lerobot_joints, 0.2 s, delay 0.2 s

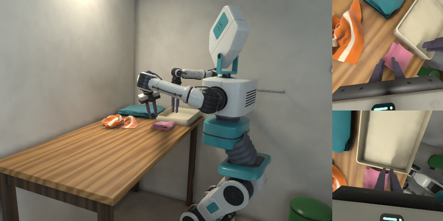R joints 101 38 -92 96 -81 93 131, 477 -171 900, 1 0 -100, -95 -31 -1, 15. L joints 102 15 -103 70 -64 70 18, 544 -15 882, 1 -33 -94, -54 -79 28, 29. Torso joints 261. Base. Camera -400 1242 1290, 54 -81 -23, -82 -56 4
{"right_j1.pos": 101.5, "right_j2.pos": 38.0, "right_j3.pos": -92.4, "right_j4.pos": 96.4, "right_j5.pos": -80.8, "right_j6.pos": 93.4, "right_j7.pos": 130.7, "right_grip.pos": 12, "left_j1.pos": 102.3, "left_j2.pos": 14.5, "left_j3.pos": -102.7, "left_j4.pos": 70.1, "left_j5.pos": -63.7, "left_j6.pos": 69.5, "left_j7.pos": 18.4, "left_grip.pos": 23, "t1.pos": 261.0, "forward.pos": 0.0, "left.pos": 0.0, "turn_left.pos": 0.0}

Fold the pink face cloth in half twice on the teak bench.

{"right_j1.pos": 101.6, "right_j2.pos": 38.9, "right_j3.pos": -92.3, "right_j4.pos": 94.4, "right_j5.pos": -80.8, "right_j6.pos": 94.0, "right_j7.pos": 128.8, "right_grip.pos": 16, "left_j1.pos": 103.9, "left_j2.pos": 9.8, "left_j3.pos": -105.0, "left_j4.pos": 65.0, "left_j5.pos": -61.1, "left_j6.pos": 75.7, "left_j7.pos": 30.3, "left_grip.pos": 25, "t1.pos": 261.0, "forward.pos": 0.0, "left.pos": 0.0, "turn_left.pos": 0.0}
